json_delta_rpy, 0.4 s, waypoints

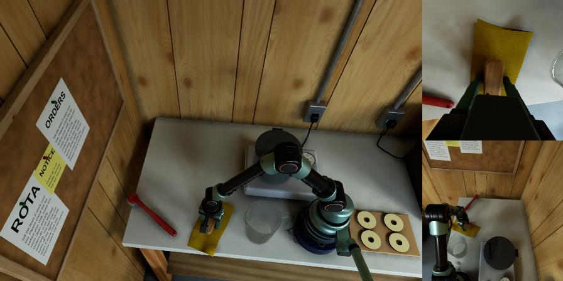R 400 17 15, 2 0 -100, -95 30 -2, 50. Camera 365 428 1112, 5 -59 -81, -99 -10 1

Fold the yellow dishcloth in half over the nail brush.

{"arm": {"position": {"x": -4.5, "y": 44.8, "z": -5.0}, "rotation": {"roll": -0.2, "pitch": 0.0, "yaw": 0.0}, "grip": 0.63}}
